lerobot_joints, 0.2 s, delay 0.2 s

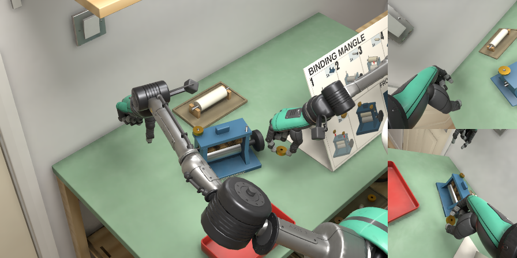R joints 114 34 -86 122 -112 77 -114, 458 23 937, 0 -1 -100, 90 44 0, 12, tips 15 28 124, 16 65 126, 6 44 68, -10 42 61, -21 41 55. L joints -36 138 49 71 120 -52 2, 684 277 1012, 0 0 -100, -96 29 0, 32, tips 15 -15 124, 15 -79 125, 6 -44 74, -10 -40 66, -22 -39 60. Torso joints 154. Base. Camera -108 850 1967, 52 -49 -70, -68 -74 1
{"right_j1.pos": 113.9, "right_j2.pos": 34.3, "right_j3.pos": -86.2, "right_j4.pos": 122.5, "right_j5.pos": -111.6, "right_j6.pos": 77.3, "right_j7.pos": -114.4, "right_grip.pos": 12, "right_thumb_x.pos": 14.7, "right_thumb_y.pos": 27.7, "right_thumb_z.pos": 124.0, "right_index_x.pos": 15.5, "right_index_y.pos": 65.4, "right_index_z.pos": 125.5, "right_middle_x.pos": 6.0, "right_middle_y.pos": 43.9, "right_middle_z.pos": 67.9, "right_ring_x.pos": -9.7, "right_ring_y.pos": 41.8, "right_ring_z.pos": 60.5, "right_little_x.pos": -21.5, "right_little_y.pos": 40.5, "right_little_z.pos": 54.8, "left_j1.pos": -35.5, "left_j2.pos": 138.1, "left_j3.pos": 48.7, "left_j4.pos": 71.1, "left_j5.pos": 120.0, "left_j6.pos": -52.4, "left_j7.pos": 1.6, "left_grip.pos": 33, "left_thumb_x.pos": 15.1, "left_thumb_y.pos": -14.6, "left_thumb_z.pos": 124.1, "left_index_x.pos": 14.8, "left_index_y.pos": -79.5, "left_index_z.pos": 125.2, "left_middle_x.pos": 6.4, "left_middle_y.pos": -43.6, "left_middle_z.pos": 73.8, "left_ring_x.pos": -9.8, "left_ring_y.pos": -39.9, "left_ring_z.pos": 66.4, "left_little_x.pos": -21.5, "left_little_y.pos": -39.0, "left_little_z.pos": 60.0, "t1.pos": 154.1, "forward.pos": 0.0, "left.pos": 0.0, "turn_left.pos": 0.0}

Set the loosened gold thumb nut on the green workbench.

{"right_j1.pos": 110.4, "right_j2.pos": 35.4, "right_j3.pos": -89.7, "right_j4.pos": 126.4, "right_j5.pos": -117.8, "right_j6.pos": 75.7, "right_j7.pos": -110.6, "right_grip.pos": 0, "right_thumb_x.pos": 14.4, "right_thumb_y.pos": 31.6, "right_thumb_z.pos": 123.2, "right_index_x.pos": 16.3, "right_index_y.pos": 61.3, "right_index_z.pos": 124.6, "right_middle_x.pos": 5.9, "right_middle_y.pos": 44.2, "right_middle_z.pos": 67.4, "right_ring_x.pos": -9.7, "right_ring_y.pos": 41.8, "right_ring_z.pos": 60.5, "right_little_x.pos": -21.1, "right_little_y.pos": 40.6, "right_little_z.pos": 54.5, "left_j1.pos": -35.5, "left_j2.pos": 138.1, "left_j3.pos": 48.7, "left_j4.pos": 71.1, "left_j5.pos": 120.0, "left_j6.pos": -52.4, "left_j7.pos": 1.6, "left_grip.pos": 33, "left_thumb_x.pos": 15.2, "left_thumb_y.pos": -14.7, "left_thumb_z.pos": 124.2, "left_index_x.pos": 14.8, "left_index_y.pos": -79.5, "left_index_z.pos": 125.2, "left_middle_x.pos": 5.9, "left_middle_y.pos": -43.4, "left_middle_z.pos": 74.3, "left_ring_x.pos": -9.9, "left_ring_y.pos": -40.1, "left_ring_z.pos": 66.0, "left_little_x.pos": -21.3, "left_little_y.pos": -39.0, "left_little_z.pos": 60.0, "t1.pos": 154.1, "forward.pos": 0.1, "left.pos": 0.0, "turn_left.pos": 0.0}
